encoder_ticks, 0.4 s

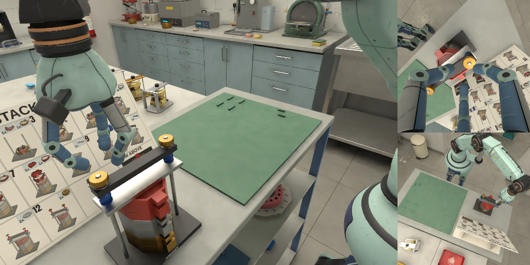R joints -54 35 53 -6 88 33, 361 477 262, 0 0 -100, 93 37 0, 38, tips 0 -27 146, 23 14 146, -23 14 146. Torso joints 280. Base. Camera 49 588 476, 59 -61 -53, -74 -67 -5
1432,2444,2652,1979,3048,2419,38,0,-27,146,23,14,146,-23,14,146,280,0,0,2048

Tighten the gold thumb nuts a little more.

1423,2467,2621,1977,3052,2330,38,0,-27,146,23,13,146,-23,14,146,280,0,0,2048
